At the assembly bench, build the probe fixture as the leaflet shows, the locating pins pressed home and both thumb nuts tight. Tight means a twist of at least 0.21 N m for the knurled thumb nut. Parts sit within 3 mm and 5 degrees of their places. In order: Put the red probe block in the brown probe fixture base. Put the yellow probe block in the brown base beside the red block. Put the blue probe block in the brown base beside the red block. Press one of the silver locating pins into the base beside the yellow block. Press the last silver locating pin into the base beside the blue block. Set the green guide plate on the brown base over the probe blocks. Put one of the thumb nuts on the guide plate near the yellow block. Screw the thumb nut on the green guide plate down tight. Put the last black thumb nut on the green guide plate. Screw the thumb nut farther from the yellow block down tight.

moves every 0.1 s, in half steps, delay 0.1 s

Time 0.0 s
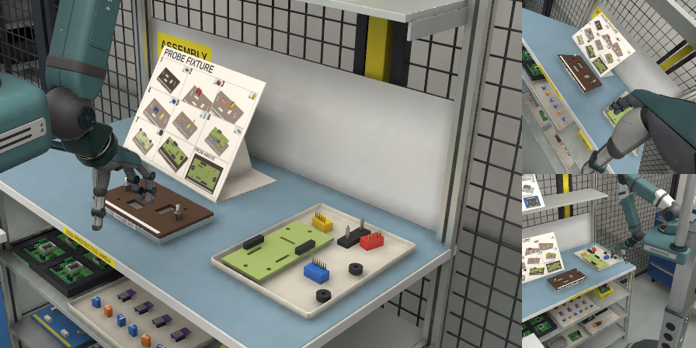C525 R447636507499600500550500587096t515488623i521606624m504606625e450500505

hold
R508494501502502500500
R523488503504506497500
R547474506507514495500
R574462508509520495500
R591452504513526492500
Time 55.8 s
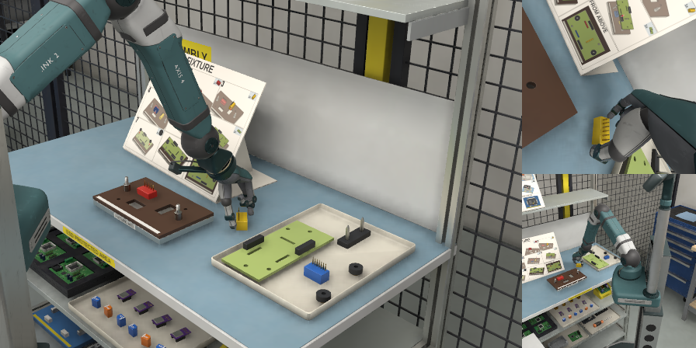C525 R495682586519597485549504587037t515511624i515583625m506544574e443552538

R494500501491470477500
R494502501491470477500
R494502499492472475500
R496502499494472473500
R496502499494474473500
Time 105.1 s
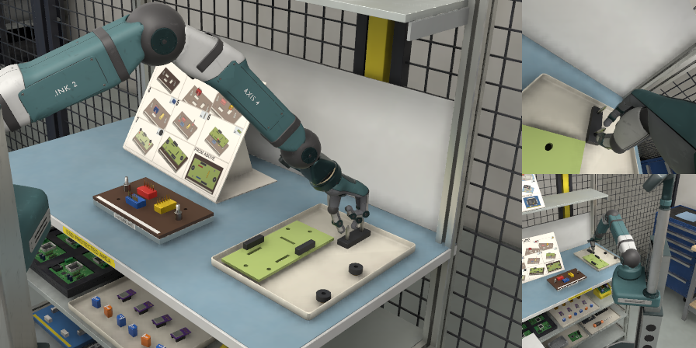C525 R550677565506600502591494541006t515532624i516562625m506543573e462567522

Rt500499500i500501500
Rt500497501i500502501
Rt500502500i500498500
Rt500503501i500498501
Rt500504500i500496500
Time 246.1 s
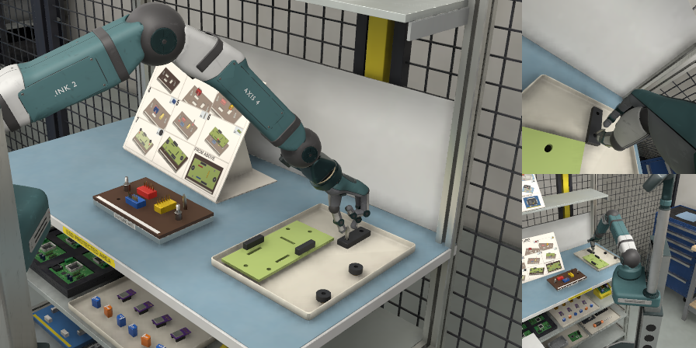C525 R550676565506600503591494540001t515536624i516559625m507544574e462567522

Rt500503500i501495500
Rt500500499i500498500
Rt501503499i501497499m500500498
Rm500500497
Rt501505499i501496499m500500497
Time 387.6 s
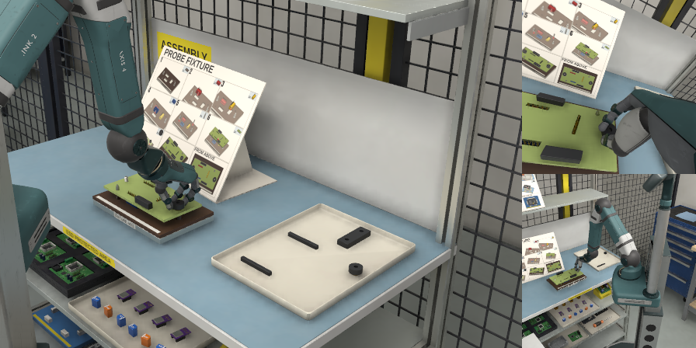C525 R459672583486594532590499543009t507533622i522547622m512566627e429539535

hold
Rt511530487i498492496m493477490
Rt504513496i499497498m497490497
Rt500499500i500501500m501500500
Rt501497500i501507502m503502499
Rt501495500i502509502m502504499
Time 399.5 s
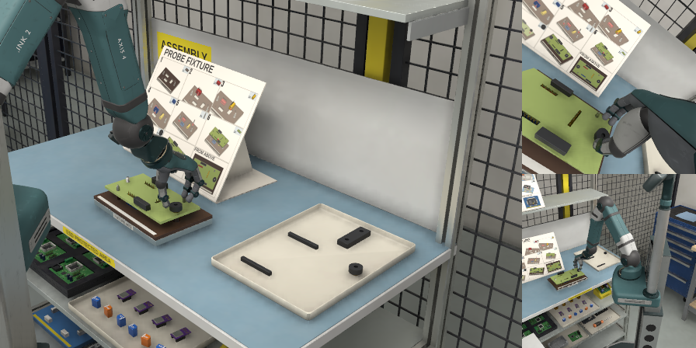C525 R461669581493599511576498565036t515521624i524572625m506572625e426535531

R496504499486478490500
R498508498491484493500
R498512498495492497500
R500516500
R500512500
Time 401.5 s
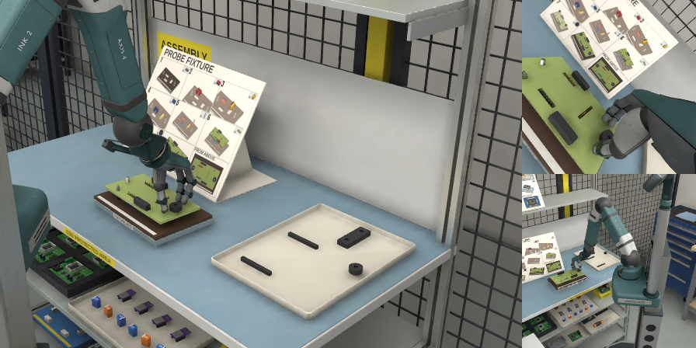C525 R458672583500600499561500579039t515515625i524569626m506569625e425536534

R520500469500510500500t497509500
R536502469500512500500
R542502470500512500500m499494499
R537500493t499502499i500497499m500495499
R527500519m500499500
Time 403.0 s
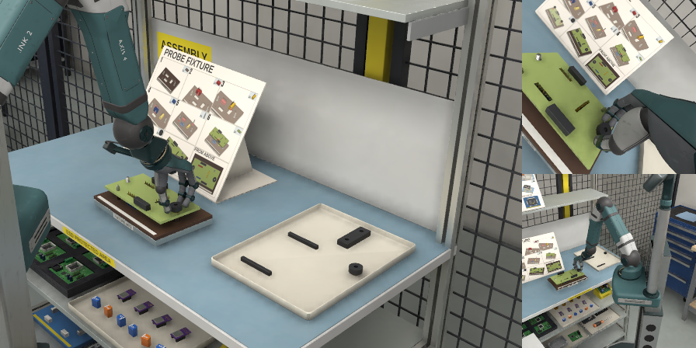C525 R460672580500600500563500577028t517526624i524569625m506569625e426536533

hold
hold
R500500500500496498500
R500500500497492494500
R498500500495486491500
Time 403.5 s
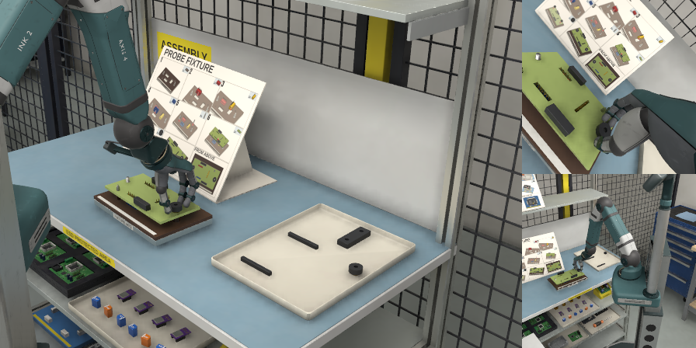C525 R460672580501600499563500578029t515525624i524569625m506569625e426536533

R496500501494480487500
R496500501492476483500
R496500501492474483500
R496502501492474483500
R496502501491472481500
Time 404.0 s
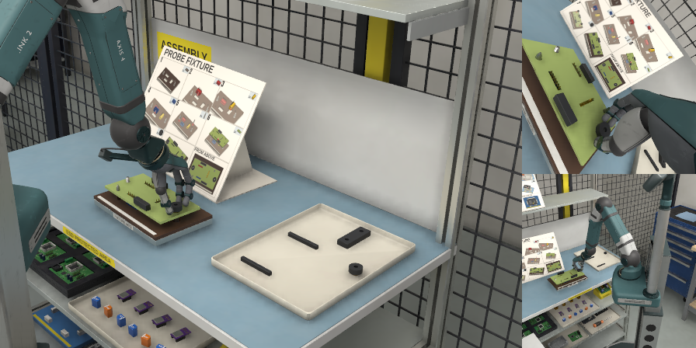C525 R460672579514599494546499589029t515525624i524569625m506569625e425536534

R496502501492474483500
R496502501492478485500
R496500501494482489500
R498500500497488492500i500501501
hold
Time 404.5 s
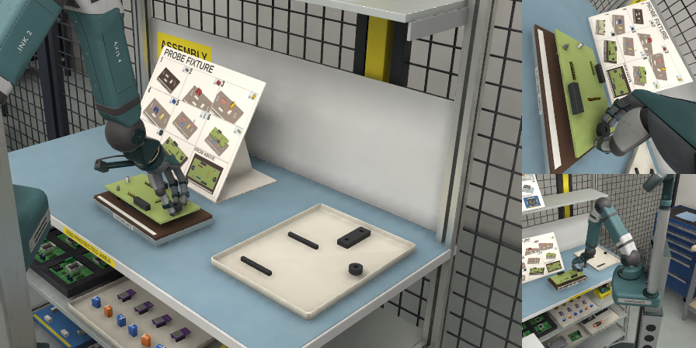C525 R460672579529595492527500596029t515525624i524569625m506569625e425536535

R500502500
R500502500500500500500i500501500
Rt500505500i500495500m500495500
hold
Rt500505500i500495500m500495500
Rt500500499i500494500m500495500
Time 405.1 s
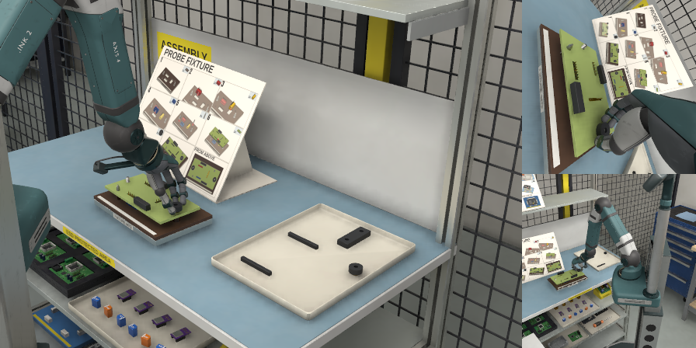C525 R460672580530595492526500597024t515527625i524566626m506565625e425536535

Rt500508498i500495499m500497499
Rt502524492i498488496m500490496
Rt504538484i497482493m499485492
Rt505541480i497480491m499482490
Rt506541480i497479491
Rm499482491
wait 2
R500502500501504504500
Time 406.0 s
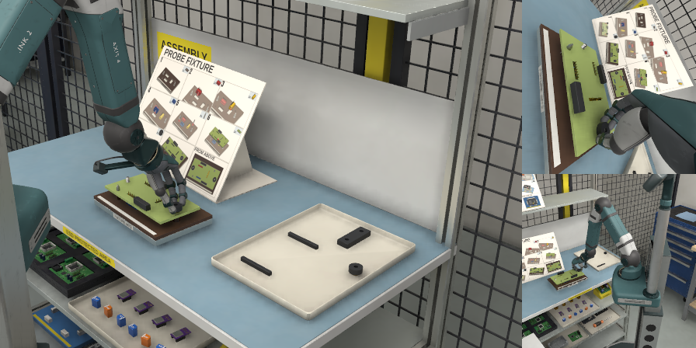C525 R460672579530595492526499597018t515530624i524563625m506562625e425536535

R502500502502514512500
R504500501504524518500
R506500499507528519500
R506500499509530519500
R504500499509530519500
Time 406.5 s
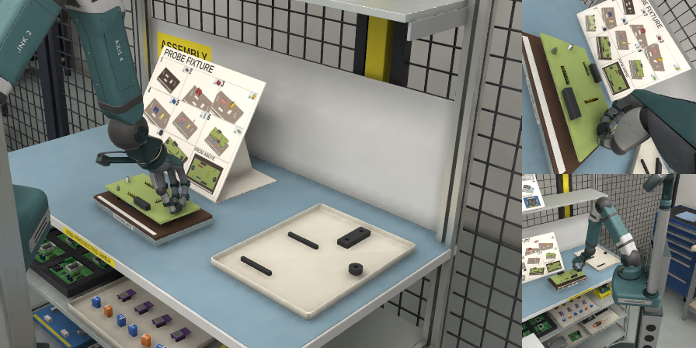C525 R460672579517598492541500591017t512530624i524562625m506562624e425536534

R506500499511532519500
R506500497511532519500t512540480
R506498497512532516500
R506500497512532516500
R506500497514532516500
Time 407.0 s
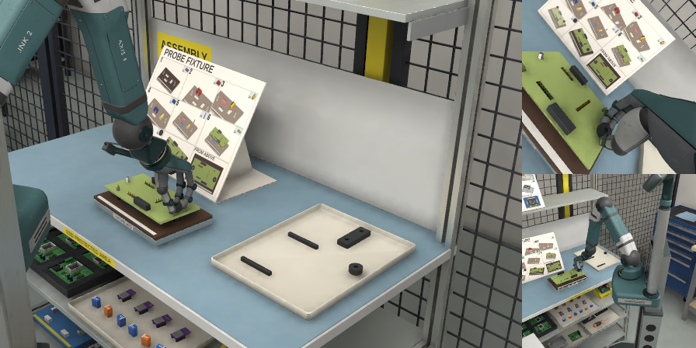C525 R460672580500600500564500577016t508531623i525561625m506563624e426536533

R505500495514532514500t517540480m499481491
R505500495516530514500
R503500495516530514500t520540480m498480490
R503502494518530514500
R503502494518530512500t523539480i496482492
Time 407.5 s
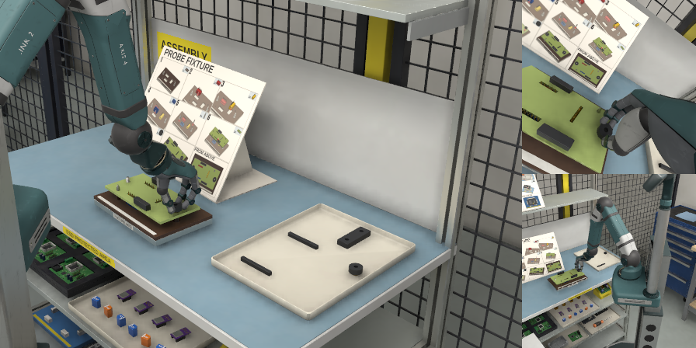C525 R460672579489598516582500557014t505533622i525560625m504563624e427536533

R504500497518528512500i495479491m502483492
R504502497519526509500
R504502497515520508500t525536481i494477490
R502500500509512505500
Ri492476489m500481491
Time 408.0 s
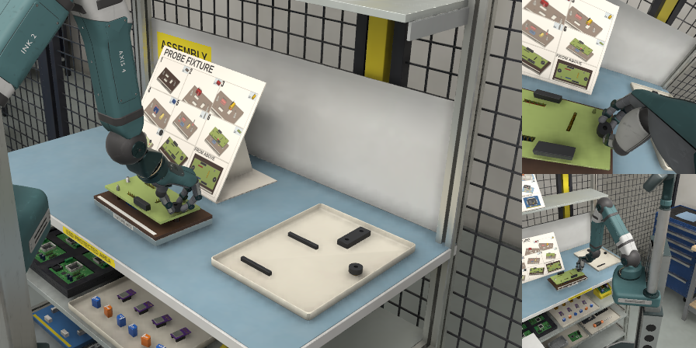C525 R460672578486594532592501540010t505536621i529560625m505562624e429538533

R503500504502502500500i489476488m500481491
hold
Rt526536481i496475489m502483492
Ri493474487m501482492
R498500502500500500500
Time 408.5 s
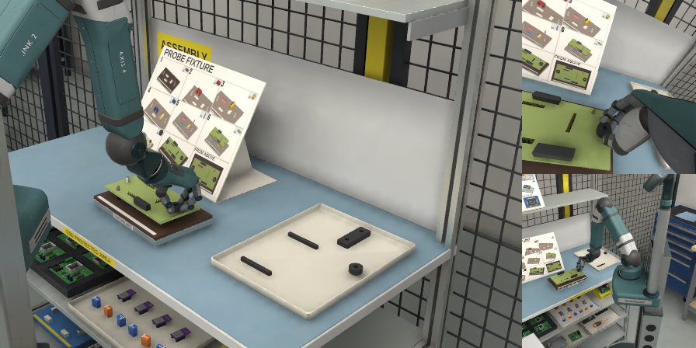C525 R460672579486594532592500539013t505535622i525564626m504561624e429538533

hold
Ri492472486m501482491
hold
Rt519534484i492474487m500484492
Rt510516495i500486495m498493497
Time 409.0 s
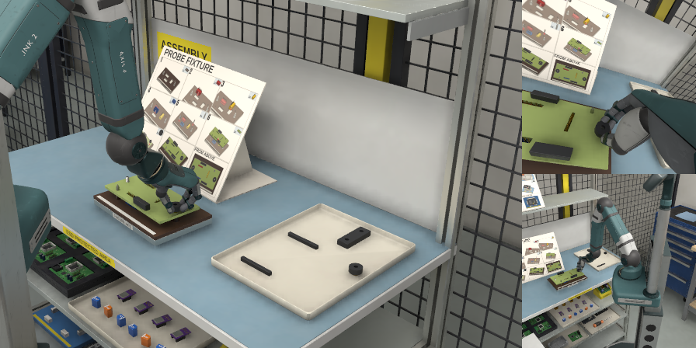C525 R460672578486594532592501539013t509535622i522564626m508560624e429538533

Rt498500500i504498500m498501500
Rt498498499i503501500m499504500
Rt499496499i502503499m499506500
Rt504491501i500507499m500510501
Rt508490502i498507499m500510501
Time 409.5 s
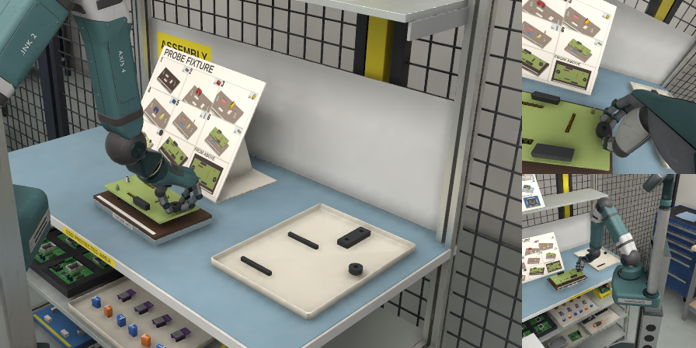C525 R460672579486594532592500539020t505531622i527566625m506565624e429538533

R500500500t509492502i497503500m501504501
Rt505498501
Rt502501501m501498501
Ri499499500
hold
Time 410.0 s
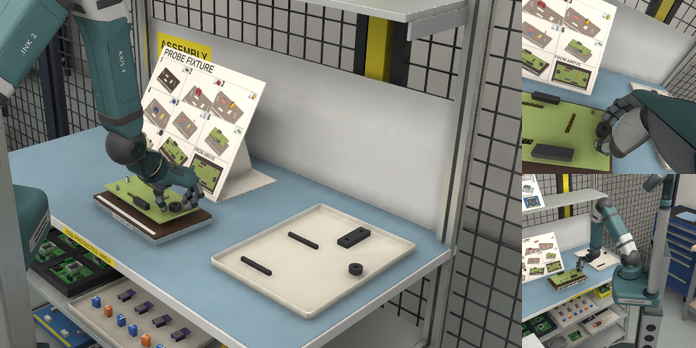C525 R460672579486594532592500539033t514523624i524571625m507571625e429538533

hold
R500500500498496498500i500499500
R500500502493490495500m499499500
R500498502490482489500
R499498504488478488500
R497498505486474486500
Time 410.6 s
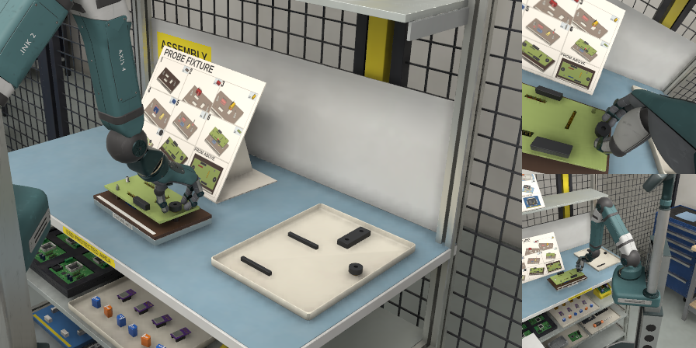C525 R460672579489596526588498547031t515524625i524569625m506569626e429537533

R497500505484472484500
R499500504483470482500
R499500504483470482500
R497500505484470484500
R495500505484470484500
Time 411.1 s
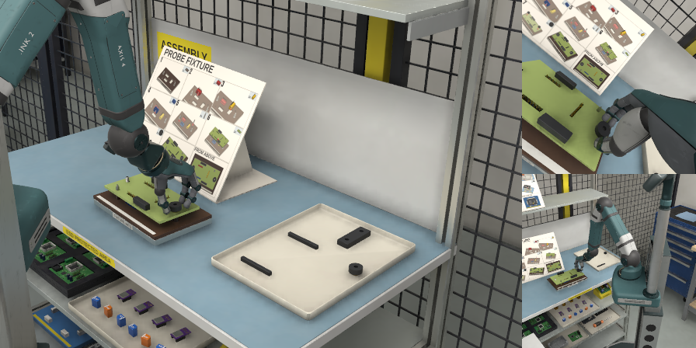C525 R460672579498599510573494569031t514524625i524569625m506569626e427537533

R497500505486470484500
R497500505486472484500
R497500505486470484500
R497500505486470484500
R497502505486472484500
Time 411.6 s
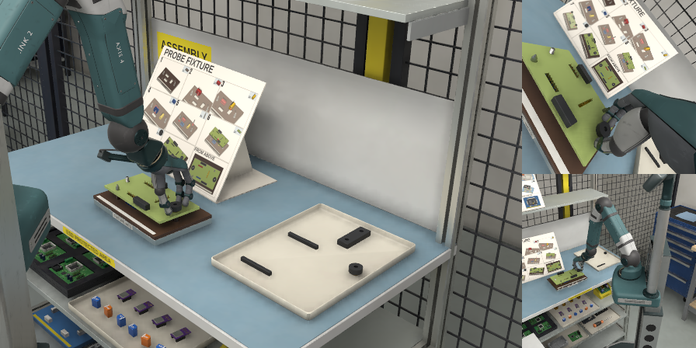C525 R460672580512599498551496586031t514524625i524569625m506569626e426536534

R496502503488474486500
R496500503490480489500
R496500501493486493500
R498500500495492497500
hold
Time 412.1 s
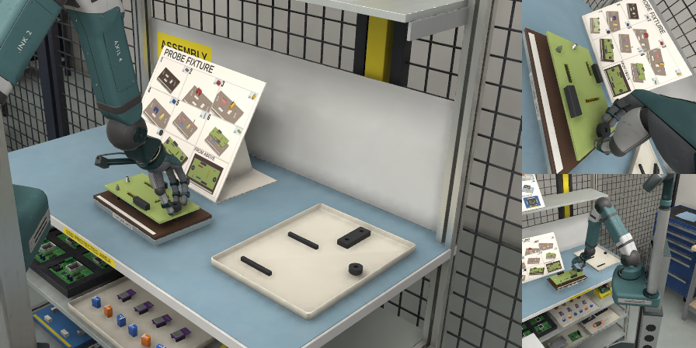C525 R459672580523597492534500594031t514524625i524569625m506569626e425536534

hold
Rt501506500i500496500m500495500
hold
Rt500505500i500496500m500494500
Rt500500499i500496500m500494500
Ri500495500m500499499
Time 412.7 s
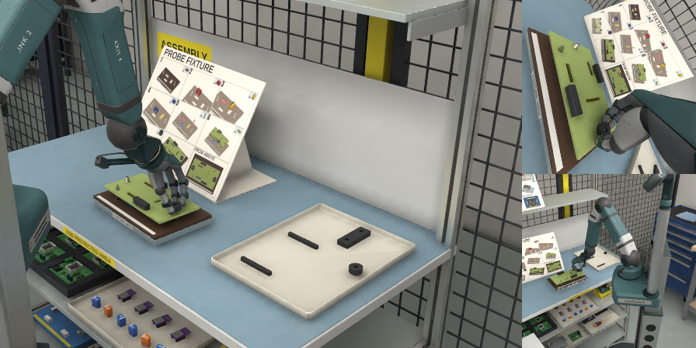C525 R459672580523597492534500594023t515527625i524566625m506565626e425536534

Rt500502499i499500500m500498499
Rt502518495i499494498m500492496
Rt504533488i498487495m499485493
Rt505541481i497481492m499480490
hold
Rt504533486i498484495m500484493
Rt504532487i499485495m500485493
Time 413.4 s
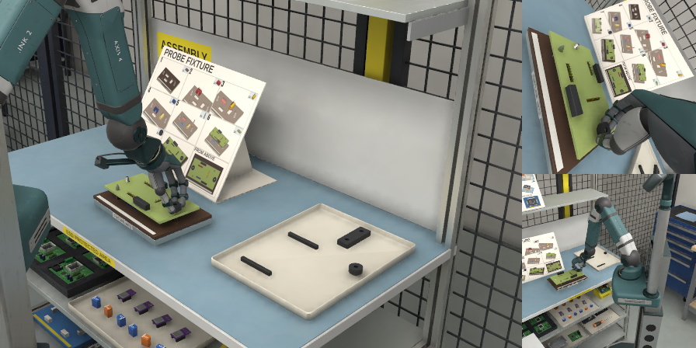C525 R459672580523597492534500594018t515530624i524564625m506562625e425536535

R500500502502502502500t504531487
R502500502503512508500t504532487
R504500499506522515500t505536484i497483494m499483492
R504500499508526517500t506539481i496482493m499481490
R504500499511528519500t506536484i496484494m499482492
R504500499511530519500t508539481i496482493m499481490
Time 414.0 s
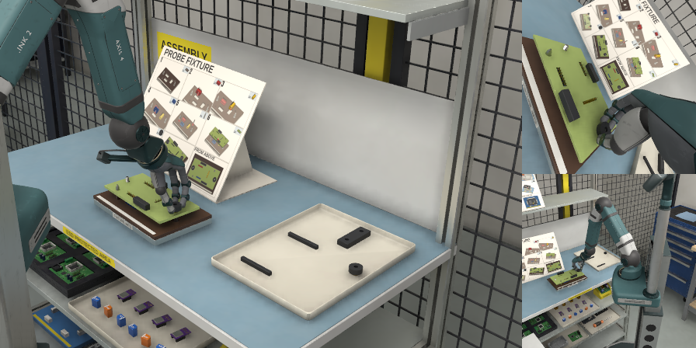C525 R459672580514599493545500589017t513530624i525563625m506562625e425536534

R504500499511530519500
R504500497512530516500m498480490
R504500497512532516500t512539481
R504500497514532516500
R503500495514530514500
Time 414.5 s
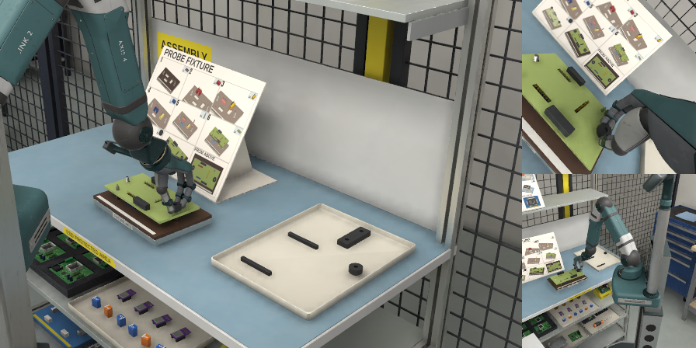C525 R460672580498600502567500574017t508530623i524561625m509563625e426536533

R503500495516530514500t516539481m496479490
R503500495516530514500
R503500495518528512500t519538481
R504500497517526510500i496482492m505486493
R504500499511518507500
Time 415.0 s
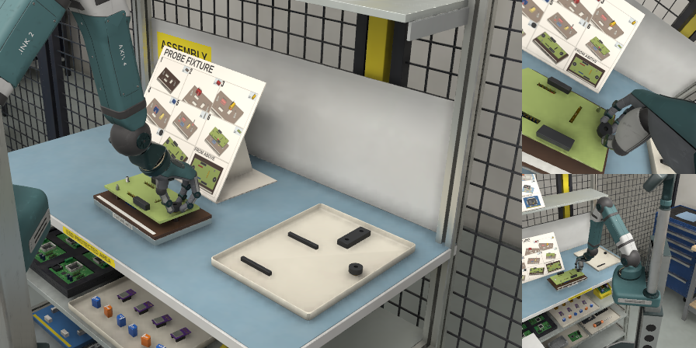C525 R459672579488597520585500553012t505534622i524562625m500558624e428537533

Rt521536482i496480491
Rt521535482m502483492
hold
hold
R500500502500500500500t522536481i495478490m502484492
hold
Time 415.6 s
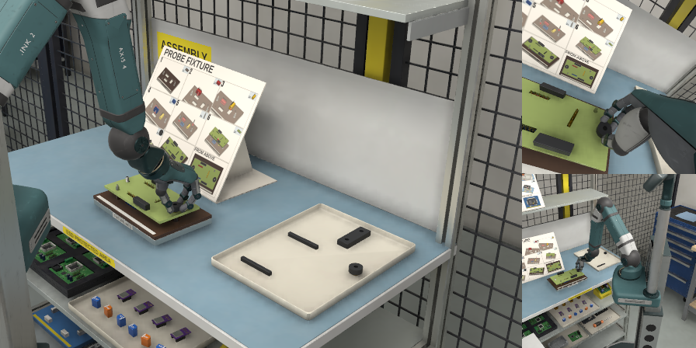C525 R460672579487596523587500549013t506534622i525563625m502560624e428537533

hold
Rt523536481
Rt515523492i498486495m502490496
Rt503504499i500497499m501498499
Rt500498500i500502500m500501500
Rt500496500i499504500m499503500
Rt503492500i499507500m500507500
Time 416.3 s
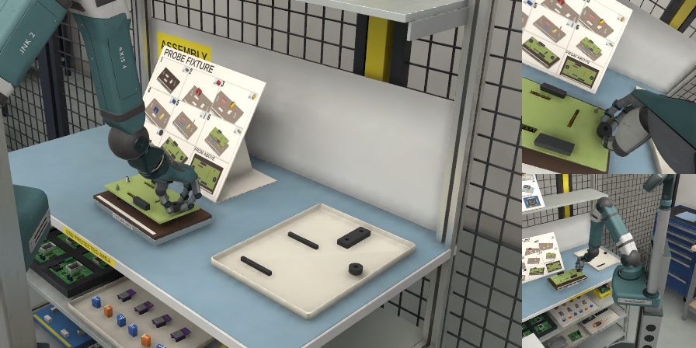C525 R460672579487596524587500549017t505532622i524566625m502562624e428537533

Rt508491502i499507500m501509501
Rt510492502i500502500m503509501
Rt506498502m503507501
Rm505505501
Rt501502500i500499500
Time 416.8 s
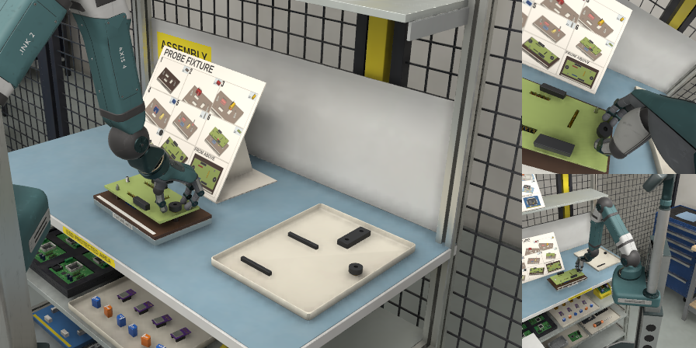C525 R460672579487596524588500548034t514522624i524571625m505572625e428537533

Rt501501500m503502501
Rm502501500
Rm501500500
R500500500500498500500t501501500m499499500
R500500500497494496500t501508499i500496500m497495499
R500498502493488493500t501515497i499493499m497492498
R498498502490480489500t502519495i499490498m499490497
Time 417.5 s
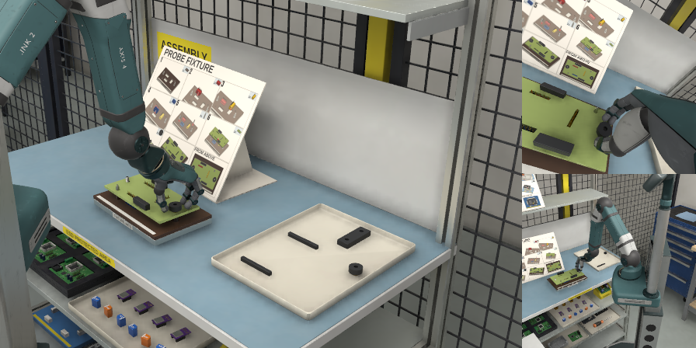C525 R460672579487597523587500550030t515526624i524569625m508572625e428537533

R499498504488476486500t499495501i500503500m500500501
R499498504486472484500t499492501
R499498504486470484500t499492501i501504501m500503502
R497500505485470482500
R497500505485470482500t500499500i501500500
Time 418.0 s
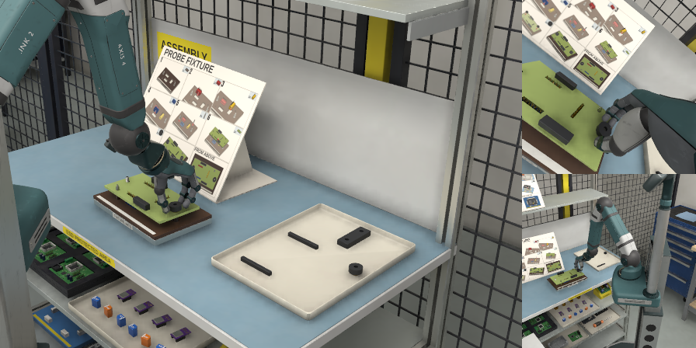C525 R460672579496599510574496568030t515524624i524569625m506569625e427536533

R497500505485470482500t500501500i500499500
R497500505486470484500t500502500
R496500503486470484500
R496500503486470484500
R496502503488472484500
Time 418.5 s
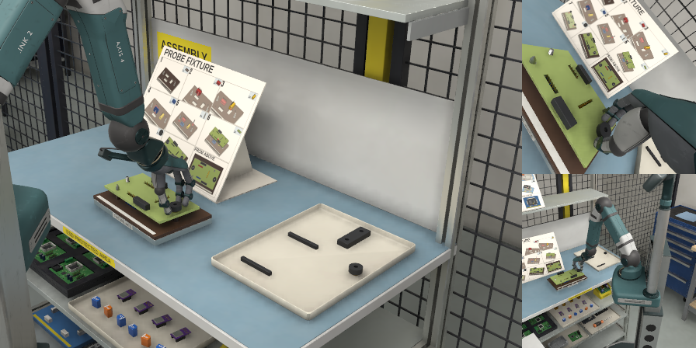C525 R460672580512599496550497587030t515524625i524569626m506570626e425536534

R496502503490474485500
R496500501492480489500
R498500500495488493500
hold
hold
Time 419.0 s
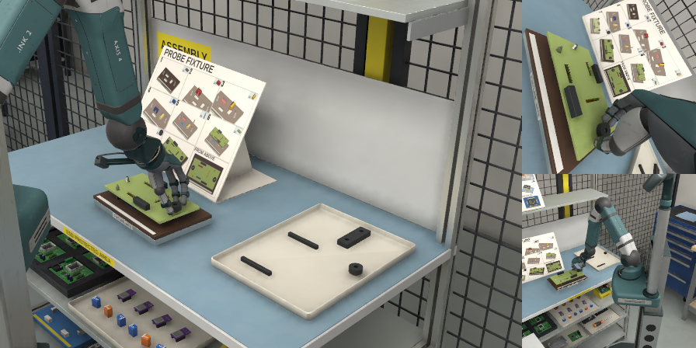C525 R459672580523597492534499594030t515524625i524569626m506570626e425536535

Rt500504500i500495500m500495500
Rt500506500i500493500m500494500
Rm500494500
Rt500500499i500493499m500494499
R500502500t500502499i500497499m500498499
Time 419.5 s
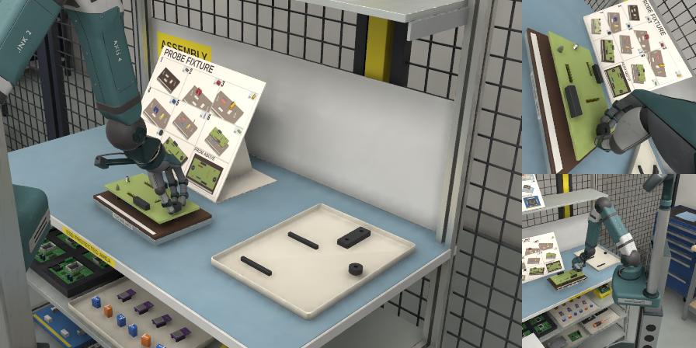C525 R459672580523597492534499594023t515527625i524564626m506564626e425536535

Rt501516496i498492498m500494497
Rt503532489i497486495m499488494
Rt505543479i496478491m499481490
Rt506541480
Rm499481490
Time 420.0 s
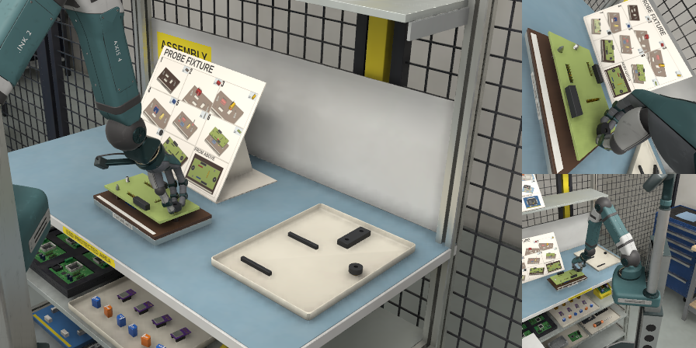C525 R459672580523597492534499594018t515529624i524562626m507562625e425536535

Ri496478491
hold
R500500500498500500500
R502500500501510508500
R504500499506522515500
R504500499509528519500
R506500499509532519500
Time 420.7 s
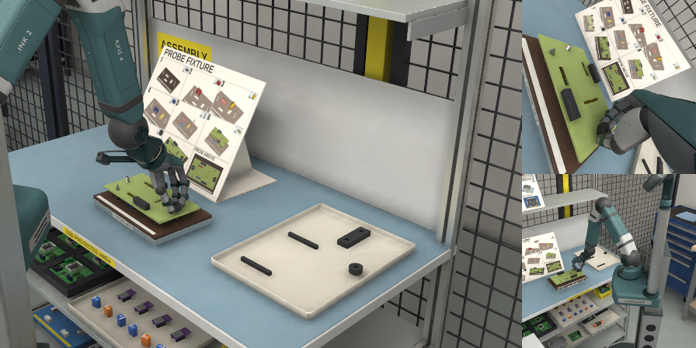C525 R459672580515599493543500590018t513530624i522563626m507562625e425536534

R506500499511532521500
R506498497513534518500
R506500497515534518500t512541480m498480491
R505500495515534518500
R505500495514534516500
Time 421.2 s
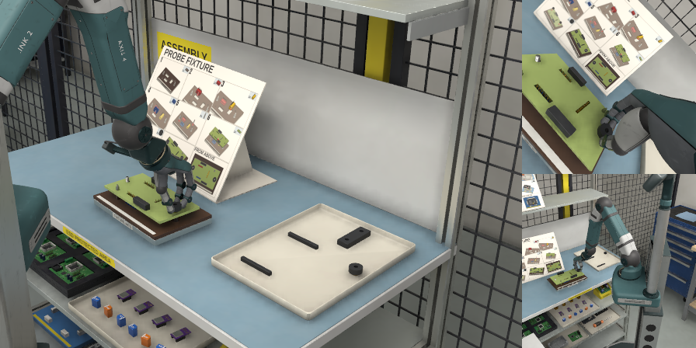C525 R459672580496600504569500572016t507531623i523561625m504563625e426536533

R505500495516532516500t517540480
R507500493518532514500
R507500493518532514500
R503500495514522510500t521539480
hold
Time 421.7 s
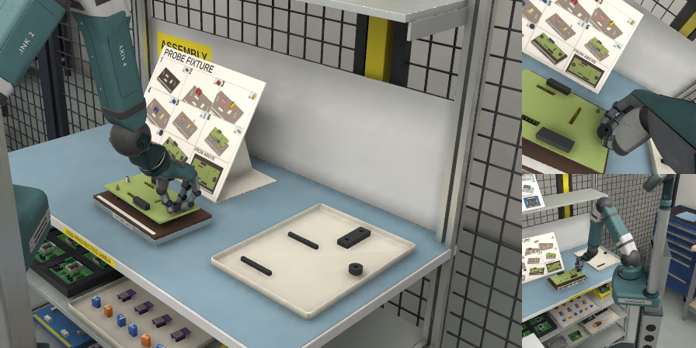C525 R460672580488597520585500553014t505532622i523561626m502561625e428537533

Rt522538481i497478490m503482491
hold
hold
Rt520538480m498480490
R498500502500500500500t520538480i490478489 B500500500
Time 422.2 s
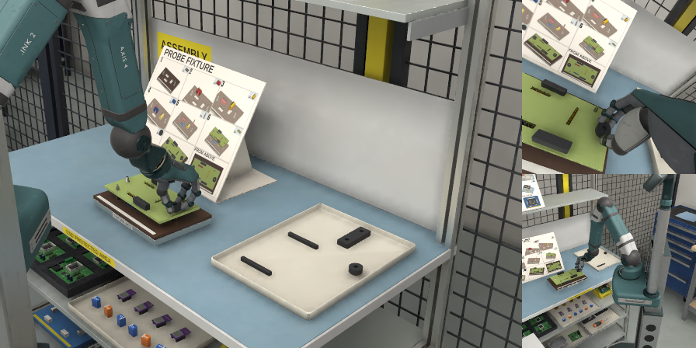C525 R460672579487597520586500552013t508533623i529559625m507561625e428537533

Rm500483491
Rt520538480i489476488m504490495
Rt518535481i486472486m503497499
Rt507533483i488478491m500492495
Ri492473490
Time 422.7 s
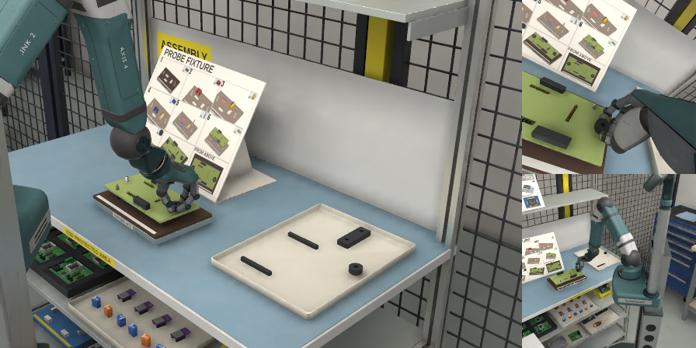C525 R460672578487597520586500551008t513536622i526567627m505551621e428537533

hold
Rt511533483i492470489m500493498
R497498506t509524489i494478493m500495498
Rt503507497i496493498m500500499
Rt501497500i496503500m501504500
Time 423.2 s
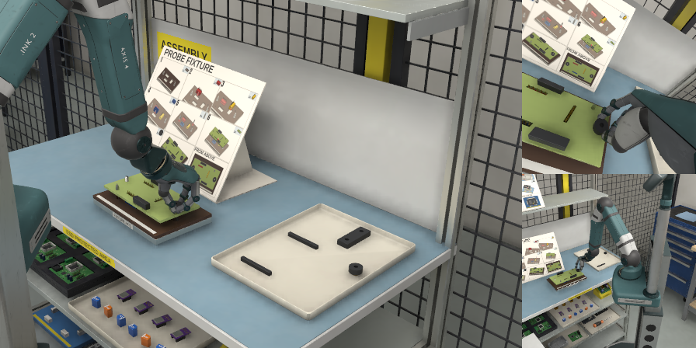C525 R461672578487597520586501551002t509539621i530566627m503547619e429537533

Rt501495499i499504499m500506500
Rt502493500i500505500m499507501
Rt505487502i499507499m499516504
Rt506486503i497502499m501520506
Rt504492502i497499499m503521506
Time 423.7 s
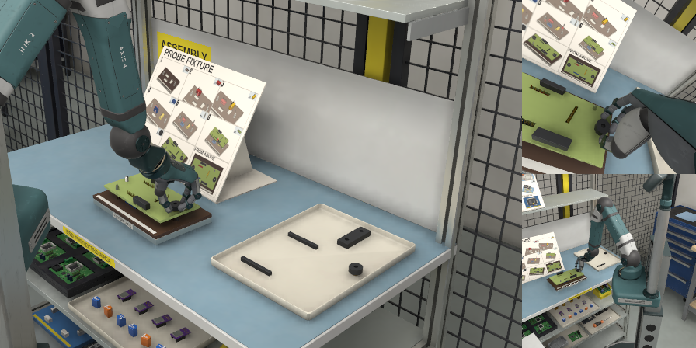C525 R460672579487597520586500551023t512528622i527573626m503558620e428537533

Rt502498501i498497500m503512504
Rt501501501m502501501
Ri499498500
Rm501496500
Rm501497500
Rm500497500
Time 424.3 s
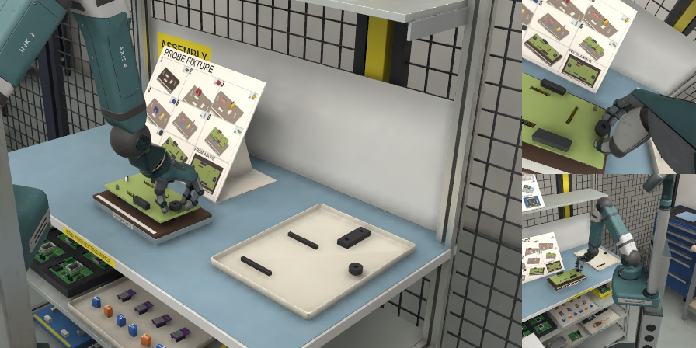C525 R460672579488597520586500552033t515523624i524570626m506571625e428537533

R500500500498496498500m500498500
R500500502495492495500
R498500502493484491500
R497500505490478487500m500501500
R497498505488474484500
